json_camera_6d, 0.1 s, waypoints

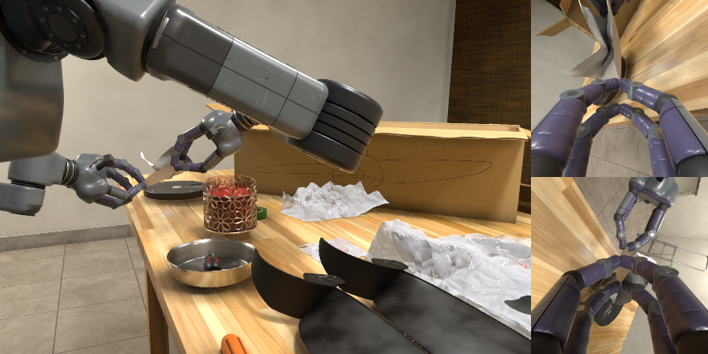R -206 -36 1089, -79 53 32, -55 -83 0, 0, tips 22 -5 176, 22 7 177, -22 8 178, -22 -6 177. L -334 26 1112, 54 19 82, 28 88 -39, 0, tips 22 6 176, 22 -8 177, -22 -5 177, -22 7 177. Camera 296, 0 -98 -18
{"right": {"position": [-0.206, -0.036, 1.089], "rotation": [-0.268, 0.174, -0.948, -0.555, -0.832, 0.004], "gripper": 0.000, "thumb": [0.022, -0.005, 0.176], "index": [0.022, 0.007, 0.177], "middle": [-0.022, 0.008, 0.178], "ring": [-0.022, -0.006, 0.177]}, "left": {"position": [-0.334, 0.026, 1.112], "rotation": [0.797, -0.435, -0.419, 0.277, 0.880, -0.386], "gripper": 0.000, "thumb": [0.022, 0.006, 0.176], "index": [0.022, -0.008, 0.177], "middle": [-0.022, -0.005, 0.177], "ring": [-0.022, 0.007, 0.177]}}

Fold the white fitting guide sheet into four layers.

{"right": {"position": [-0.203, -0.038, 1.089], "rotation": [-0.271, 0.176, -0.946, -0.555, -0.832, 0.004], "gripper": 0.000, "thumb": [0.022, 0.020, 0.162], "index": [0.022, -0.031, 0.153], "middle": [-0.022, -0.032, 0.152], "ring": [-0.022, 0.032, 0.152]}, "left": {"position": [-0.337, 0.028, 1.111], "rotation": [0.801, -0.432, -0.413, 0.276, 0.881, -0.385], "gripper": 0.000, "thumb": [0.022, -0.019, 0.162], "index": [0.022, 0.030, 0.153], "middle": [-0.022, 0.033, 0.152], "ring": [-0.022, -0.029, 0.154]}}
